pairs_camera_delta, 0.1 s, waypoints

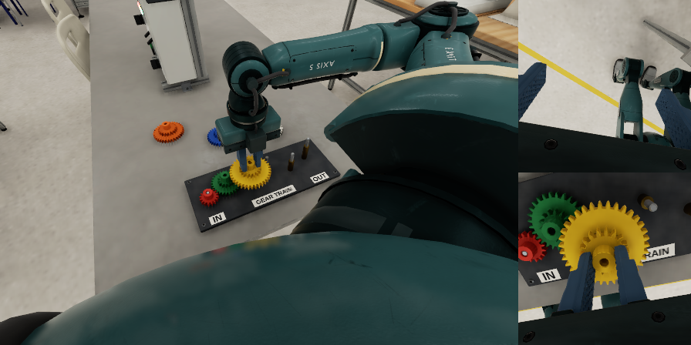R -19 -21 501, 0 62 78, 91 -32 25, 21. L -490 161 46, 0 62 78, 67 -58 46, 110. Base. Head -48 52. Camera 475, 0 -62 -78

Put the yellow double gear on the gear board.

R: position x=+0 y=+0 z=+2 rotation rx=+0.1 ry=+0.0 rz=+0.0 grip=-5 | L: position x=+0 y=+0 z=+0 | base forward=+0 left=+0 turn_left=+0.0 | head pan=+0.2 tilt=+0.0
